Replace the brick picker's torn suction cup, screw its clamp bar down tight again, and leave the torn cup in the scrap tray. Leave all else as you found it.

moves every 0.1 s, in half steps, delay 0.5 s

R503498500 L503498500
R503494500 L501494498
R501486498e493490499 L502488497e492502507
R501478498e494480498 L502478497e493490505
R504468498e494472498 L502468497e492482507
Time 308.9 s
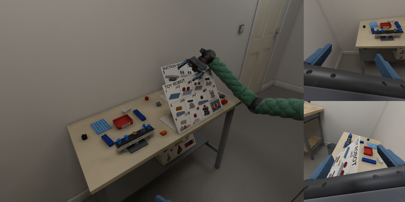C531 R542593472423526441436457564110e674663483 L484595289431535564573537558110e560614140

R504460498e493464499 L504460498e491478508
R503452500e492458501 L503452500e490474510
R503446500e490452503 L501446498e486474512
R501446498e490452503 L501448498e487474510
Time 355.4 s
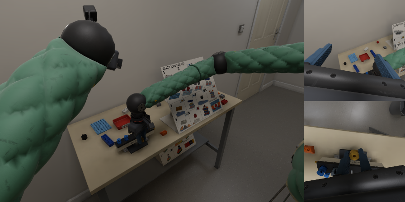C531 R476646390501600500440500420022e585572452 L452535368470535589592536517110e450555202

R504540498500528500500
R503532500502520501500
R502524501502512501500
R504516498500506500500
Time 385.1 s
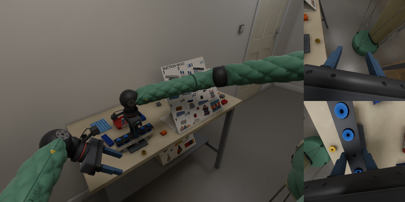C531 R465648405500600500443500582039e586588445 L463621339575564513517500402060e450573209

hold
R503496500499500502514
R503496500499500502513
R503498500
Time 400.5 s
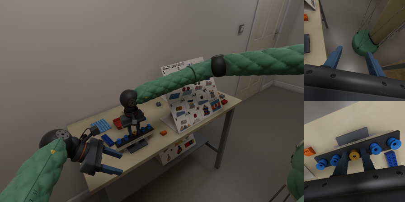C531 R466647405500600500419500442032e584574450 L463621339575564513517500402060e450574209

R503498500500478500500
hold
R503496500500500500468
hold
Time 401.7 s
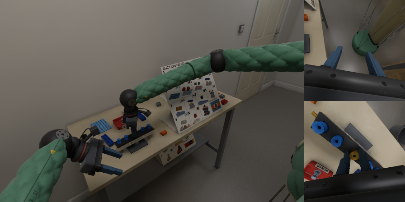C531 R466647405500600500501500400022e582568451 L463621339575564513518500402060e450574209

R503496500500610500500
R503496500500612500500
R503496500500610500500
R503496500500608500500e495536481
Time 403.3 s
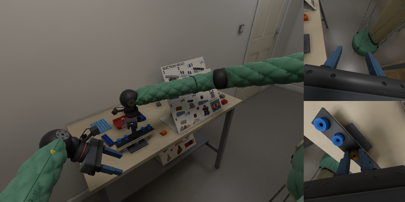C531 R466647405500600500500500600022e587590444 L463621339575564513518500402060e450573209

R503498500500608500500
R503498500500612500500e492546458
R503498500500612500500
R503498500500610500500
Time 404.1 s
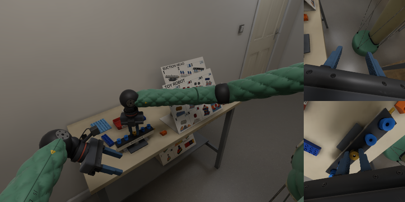C531 R466647405500600500600500490022e588608434 L463622339575564513518500402060e450574209

R503498500499522502500
hold
hold
R503498500500500500514
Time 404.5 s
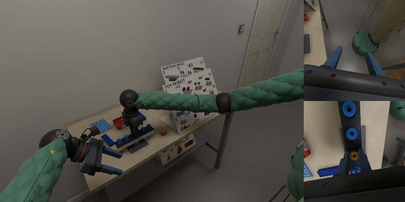C531 R466647405500600500560500420022e588618425 L463621339575564513518500402060e450574209

R503498500500500500510
hold
hold
R502496497500490500500
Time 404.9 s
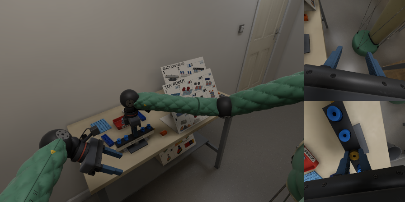C531 R466647405500600500544500410022e588621421 L463621339575564513518500402060e450574209

R502496497500452500500
R503496500502412501500
R503496502500396500500
R503496500500392500500
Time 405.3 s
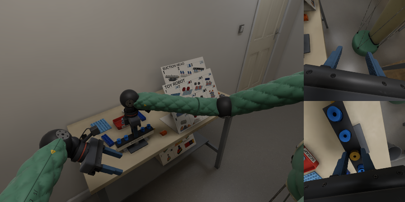C531 R466648405500600500543500410032e588621421 L463622340575564513517500402060e450574209

R503494500499390502500e488456529
R504494501499388502500
R503496500500392500500
R503496500500390500500
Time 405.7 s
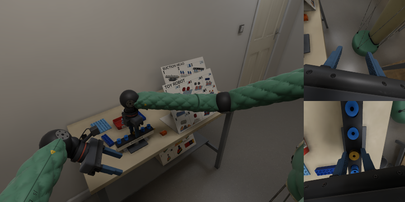C531 R466648405500600501579500438032e589617426 L463622339575564513518500402060e450574209

R503496500498390499500
R503496500500390500500e485464513
R503496500499388502500
R504496498500388500500
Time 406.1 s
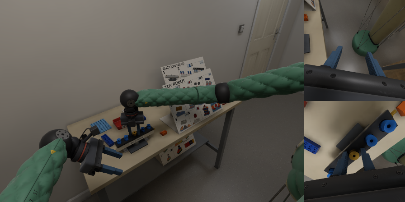C531 R466648405500600500599500516032e589607435 L463621339575564513518500402060e450574209

R503494500500390500500
R503496500500390500500
R502496501498390499500
R503496500498390499500e484474500
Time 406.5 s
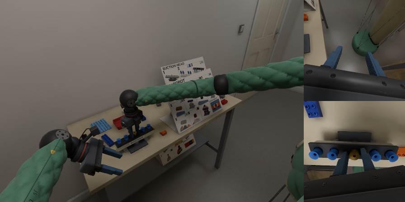C531 R466648405500600500555500584032e588598441 L463622339575564513518500402060e450574209

R504496498499392502500
R503496500499390502500
R503496500500390500500
R503496500500392500500
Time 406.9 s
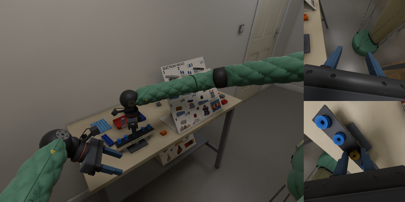C531 R466648405500600501485499599032e586589445 L463621339575564513517500402060e450574209

R503496500500392500500
R503496500500388500500e484482495
R503496500498390499500
R503496500500392500500
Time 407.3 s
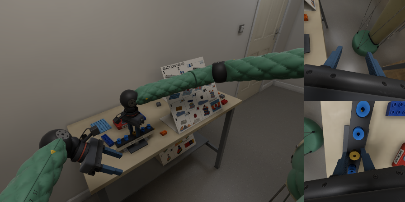C531 R466648405500600500411500546032e585582448 L463621339575564513518500402060e450573209

R503496500500390500500
R503496500500390500500
R503496500500388500500
R503496500500396500500
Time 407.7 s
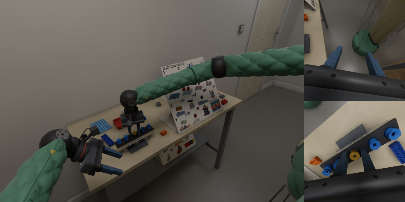C531 R466648405500600500406500465032e584576449 L463621339575564513518500402060e450573209

R503496500500438500500
hold
R503496500500498500500
R503498500500500500468
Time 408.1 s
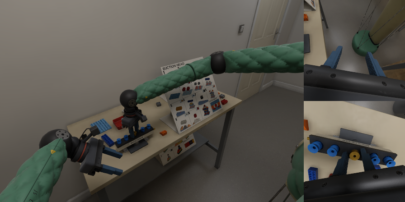C531 R466648405500600500452500412032e583570450 L463622339575564513517500402060e450573209

hold
hold
hold
R503496500
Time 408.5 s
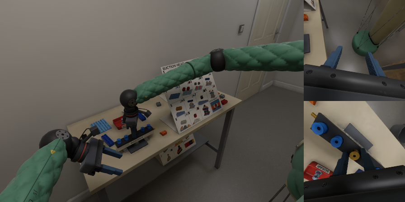C531 R466647405500600500500500400032e582567451 L463622339575564513518500402060e450573209

hold
R503496500500508500500
R503496500500546500500e494524488
R503496500500588500500
R503496500500606500500
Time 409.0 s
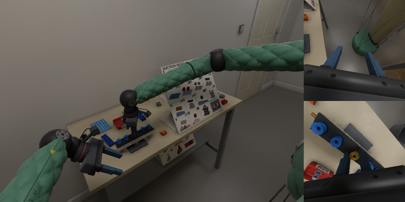C531 R466648405500600500500500400022e582567451 L463621339575564513518500402060e450573209

R503496500500610500500
R503496500500612500500
R503496500500610500500
R503496500500608500500
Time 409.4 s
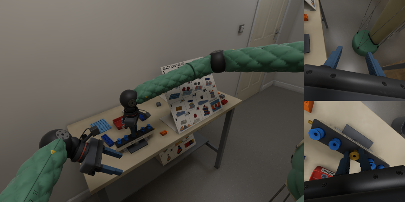C531 R466648405500600500485500401022e582569450 L463622339575564513518500402060e450573209

R503496500502612501500e495532483
R503496500502610501500
R503496500500610500500
R503496500500612500500
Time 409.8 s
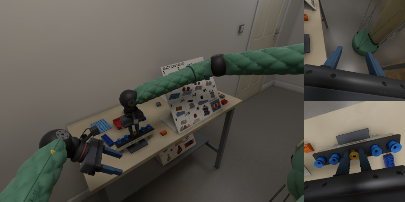C531 R466648405500600500412500452022e583573450 L463621339575564513518500402060e450573209

R503496500500612500500e499540479
R503496500500610500500
R503496500500610500500
R503496500500610500500
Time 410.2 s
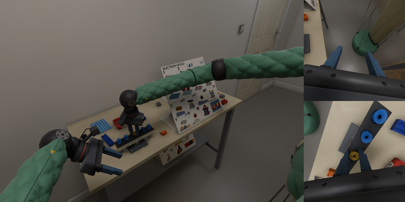C531 R466648405500600500405500532022e585579448 L463622339575564513518500402060e450574209

R503496500500612500500
R503496500500610500500e497542472
R503496500500612500500
R503496500502610501500
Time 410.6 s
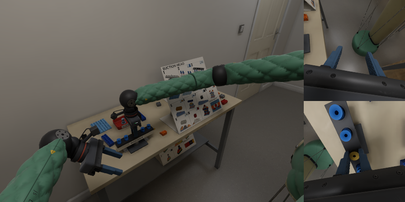C531 R466648405501600500452500588022e586586446 L463622339575564513518500402060e450573209

R504496498502612501500
R504496498500612500500
R504496498500610500500e492544461
R504496498500610500500
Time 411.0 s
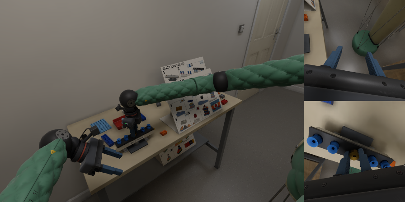C531 R466648405501600500541500591022e587594443 L463622339575564513518500402060e450573209

R504496498500612500500
R503496500499610502500
R503496500499608502500
R503496500500608500500e488544447
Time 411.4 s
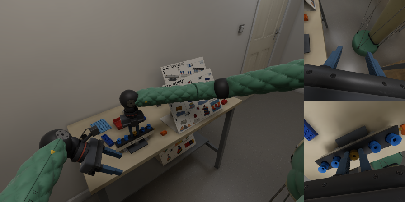C531 R466648405500600500595500530022e588602438 L463622339575564513518500402060e450574209

R503496500500602500500
R503496500500562500500
R503496500499522502500
hold
